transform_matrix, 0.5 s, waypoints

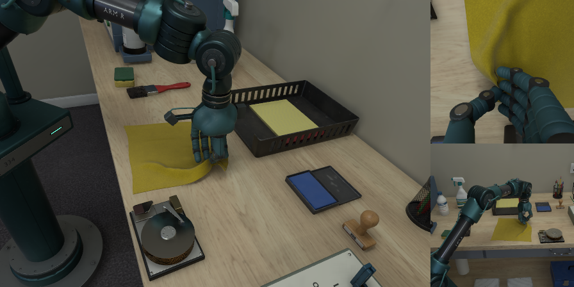R 742 58 38, 3 0 -100, -63 78 -1, 0, tips 0 -10 143, 35 1 145, 12 4 147, -12 1 146, -35 0 145. Camera 897 -433 483, -23 75 -62, 93 36 9
matrix: -0.779 -0.626 0.028 0.742 -0.626 0.780 0.004 0.058 -0.025 -0.015 -1.000 0.038; gripper: 0.000; thumb: 0.000 -0.010 0.143; index: 0.035 0.001 0.145; middle: 0.012 0.004 0.147; ring: -0.012 0.001 0.146; little: -0.035 0.000 0.145

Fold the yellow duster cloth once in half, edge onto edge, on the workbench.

matrix: -0.718 -0.685 0.122 0.699 -0.689 0.725 0.015 0.063 -0.098 -0.073 -0.992 0.107; thumb: 0.000 -0.005 0.141; index: 0.035 0.000 0.145; middle: 0.012 0.001 0.146; ring: -0.012 -0.001 0.145; little: -0.035 -0.001 0.145
